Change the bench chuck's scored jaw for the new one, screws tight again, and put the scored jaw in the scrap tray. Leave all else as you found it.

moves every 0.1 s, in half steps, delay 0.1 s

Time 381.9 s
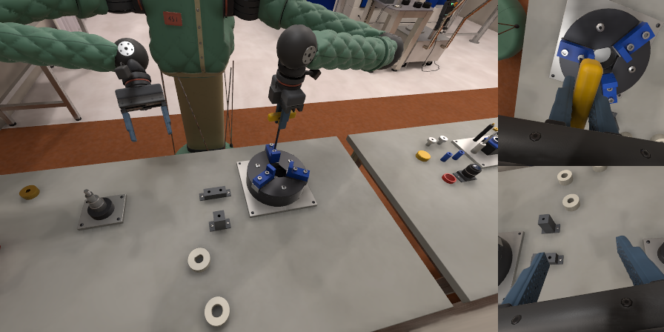C550 R447605360530562428407500462080e306553394 L534606379500600500530500405017e629578458

L497510501498502499500
L499506502498518499500
L499500502500538500500
L497498501499556502500
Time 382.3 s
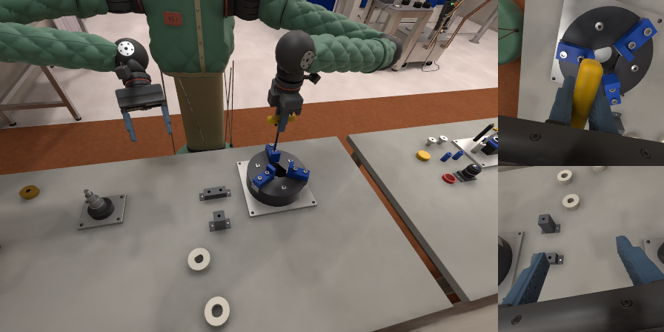C550 R447605361530562428407500462080e306553394 L534608379500600500521500402017e629579458

L497498501497564501500
L497498501497568501500
L497498501498570499500
L496502500498568499500e496498491
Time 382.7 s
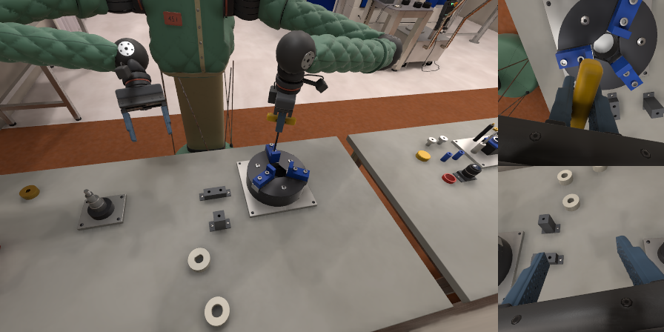C550 R447605361530562428407500462080e306553394 L534608379500600500473500404017e629579458

L497506501499568502500
L497502501499564502500
L496500502497558501500
L496500502497536501500
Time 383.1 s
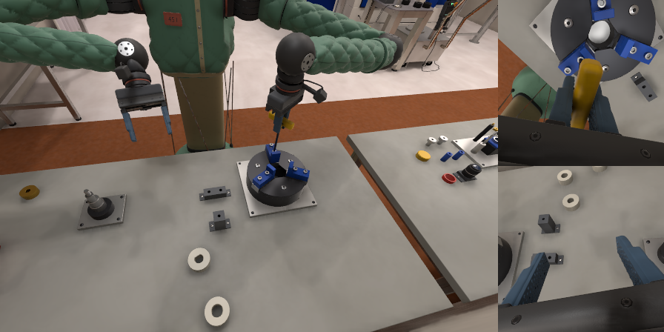C550 R447605360529562428407500462080e306553394 L534609379500600500430500428017e629578458

hold
hold
L495500501500500500500
hold
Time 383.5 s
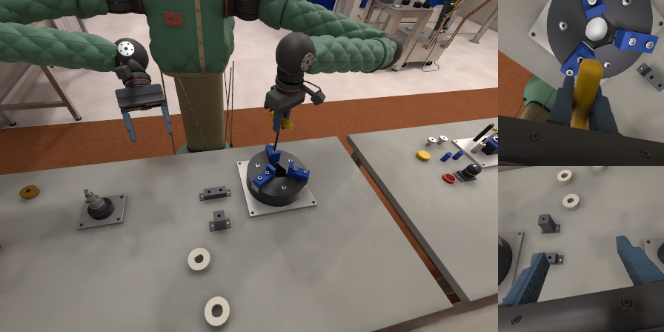C550 R447605360529562428407500462080e306553394 L534609379500600500423500436017e629578458

L496500502499506502500
L498498503499544502500
L498498503499586502500
L496498502500606500500
